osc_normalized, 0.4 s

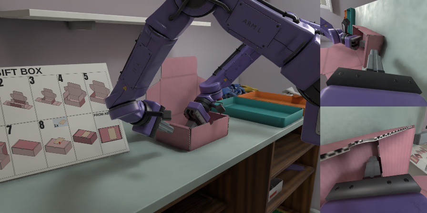R 525 65 815, 1 69 -72, 0 72 69, 0. L 496 195 882, -1 -87 -50, 1 50 -87, 0. Base. Camera -74 876 1166, 64 -73 -23, -75 -67 2

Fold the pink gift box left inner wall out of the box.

[0.000, 0.000, 0.000, 0.000, 0.000, 0.000, 1.00, 0.094, -0.190, -0.105, -0.027, -0.007, 0.002, 1.00, 0.000, 0.000, 0.000]
